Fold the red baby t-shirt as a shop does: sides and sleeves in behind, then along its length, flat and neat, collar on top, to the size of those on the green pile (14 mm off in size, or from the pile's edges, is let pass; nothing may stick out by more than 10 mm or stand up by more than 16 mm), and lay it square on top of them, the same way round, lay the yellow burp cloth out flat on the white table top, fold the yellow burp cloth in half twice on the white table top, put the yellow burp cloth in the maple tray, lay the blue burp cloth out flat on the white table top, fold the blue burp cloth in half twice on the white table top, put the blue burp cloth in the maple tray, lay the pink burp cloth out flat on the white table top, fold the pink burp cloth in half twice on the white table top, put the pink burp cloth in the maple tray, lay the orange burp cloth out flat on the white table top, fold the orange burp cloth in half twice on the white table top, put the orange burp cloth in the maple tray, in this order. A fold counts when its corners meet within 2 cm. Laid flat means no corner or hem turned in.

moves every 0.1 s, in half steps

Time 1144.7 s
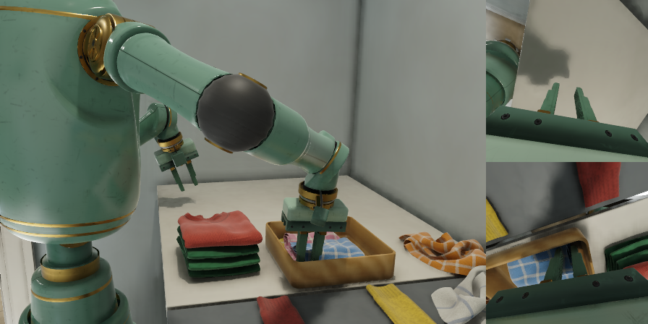C513 R531595443492599509401494487017e498514382 L462591554529594520590466529030e382574548

R497460500501510496500
R499458504501512493500
R499460507501514493504
R498472506501516496500
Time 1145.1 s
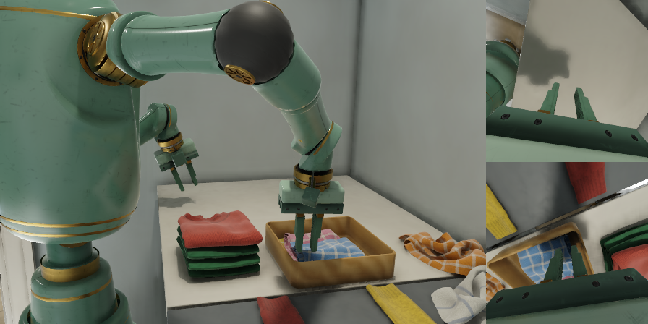C513 R530587443497599510400498495017e503492385 L462591554529594520590466529030e382574548

R499484504501516496500
R499492504501518496500
R499494507500520497500
R499494507500520497500
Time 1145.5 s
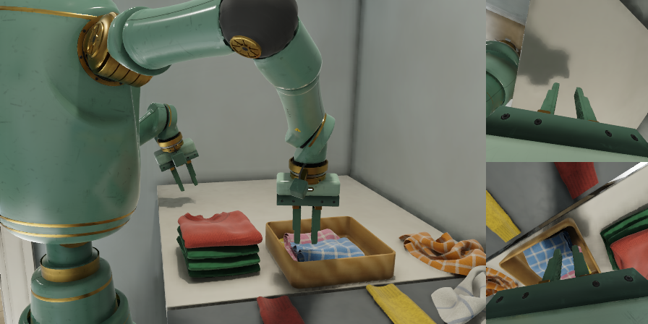C513 R530584445503599510401502511021e504487386 L462591554529594520590466529030e382574548

R499496507500520497504
R502494507500522497500
R502496507500522497500
R502496507498522496500e503508503
